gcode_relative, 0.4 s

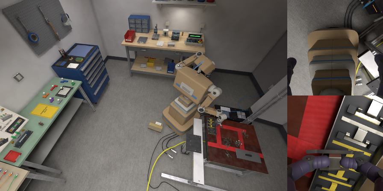R 10 -496 44, 1 0 -100, -84 54 -1, 13, tips 0 -16 129, 0 14 130. L 283 -26 337, 0 0 -100, 0 -100 0, 126, tips 0 75 146, 0 -74 147. Base. Camera -1148 -536 1673, 36 51 -78, 79 -61 -4

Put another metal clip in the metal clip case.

T1 G91 G1 X-16.0 Y20.6 Z-1.4 A-0.1 B0.2 C-16.7 S0.1
